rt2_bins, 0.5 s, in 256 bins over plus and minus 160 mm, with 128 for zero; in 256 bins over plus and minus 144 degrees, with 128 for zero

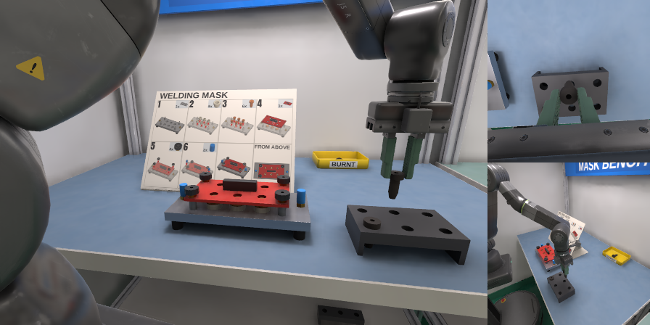R 479 -352 121, 2 1 -100, 13 -99 0, 25. Base. Camera -9 -212 265, 92 28 -28, 28 -96 -2

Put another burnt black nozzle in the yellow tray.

0 232 152 135 131 117 132 255 128 128 128
